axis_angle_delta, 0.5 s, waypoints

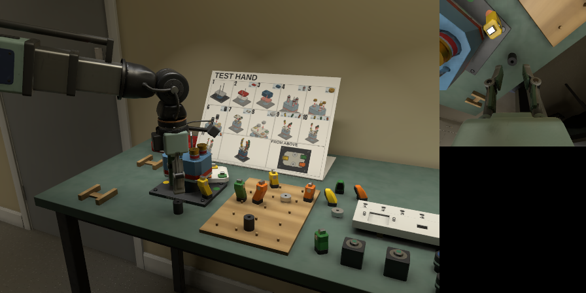R 460 -382 79, 0 0 -100, -69 -73 0, 39. Base. Camera -176 -850 456, 82 45 -35, 47 -88 -2

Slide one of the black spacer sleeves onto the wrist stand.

position: 0.3 0.1 -5.9; rotation: -0.15 -0.10 -0.98 0.5
base: 0.0 0.0 0.0
